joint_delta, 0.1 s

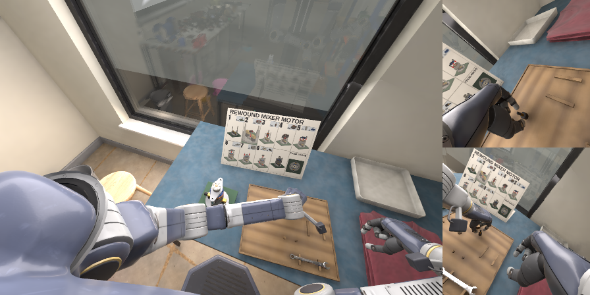R joints 9 13 47 112 30 -110 -49, 358 -352 202, -3 18 -98, 98 17 0, 13, tips 15 27 125, 15 67 126, 7 44 74, -10 40 66, -21 39 60. L joints -28 30 -38 61 -7 -57 43, 447 -172 50, 0 0 -100, -90 43 0, 11, tips 15 -28 125, 16 -65 125, 6 -43 74, -10 -40 66, -22 -39 60. Torso joints 708. Base. Camera 105 24 765, 60 22 -77, 34 -94 0

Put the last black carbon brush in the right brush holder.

R500500500500500500500502t500497500i500502500m500500500r500500500l500500500 L500500500500500500500495t500493499i500503500m500500500r500500500l501500501 B500500500
